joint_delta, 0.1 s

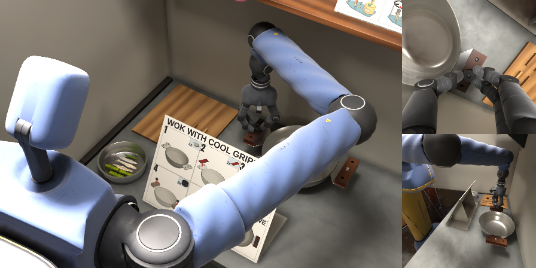R joints 90 28 -97 83 -83 1 38, 857 -142 121, -1 0 -100, -31 95 0, 18, tips 0 -23 176, 15 17 178, -15 17 178. Torso joints 716. Base. Camera -450 -597 1549, 61 31 -73, 44 -90 -1

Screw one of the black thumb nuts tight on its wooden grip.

R497500505499497498536485t500503499i500497499m500497499 B500500500
